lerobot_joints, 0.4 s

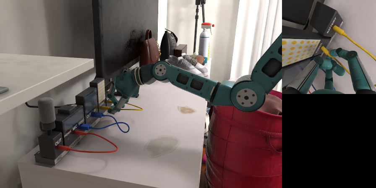R joints 45 22 83 24 -32 156, 539 -400 48, 49 -31 -82, -69 44 -58, 18, tips 0 29 106, 10 6 147, -10 6 148. Torso joints 617. Base. Camera 688 456 405, -28 -90 -33, -96 30 0
{"j1.pos": 44.9, "j2.pos": 21.5, "j3.pos": 82.6, "j4.pos": 23.7, "j5.pos": -31.5, "j6.pos": 156.1, "grip.pos": 12, "thumb_x.pos": 0.0, "thumb_y.pos": 29.3, "thumb_z.pos": 106.1, "index_x.pos": 10.0, "index_y.pos": 5.8, "index_z.pos": 147.5, "middle_x.pos": -10.1, "middle_y.pos": 5.8, "middle_z.pos": 148.1, "t1.pos": 616.6, "forward.pos": 0.0, "left.pos": 0.0, "turn_left.pos": 0.0}

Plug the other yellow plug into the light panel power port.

{"j1.pos": 45.0, "j2.pos": 21.3, "j3.pos": 83.0, "j4.pos": 23.7, "j5.pos": -31.8, "j6.pos": 156.2, "grip.pos": 20, "thumb_x.pos": 0.0, "thumb_y.pos": 28.8, "thumb_z.pos": 103.0, "index_x.pos": 17.4, "index_y.pos": 10.0, "index_z.pos": 150.2, "middle_x.pos": -18.1, "middle_y.pos": 10.1, "middle_z.pos": 150.8, "t1.pos": 616.6, "forward.pos": -0.1, "left.pos": 0.0, "turn_left.pos": 0.0}
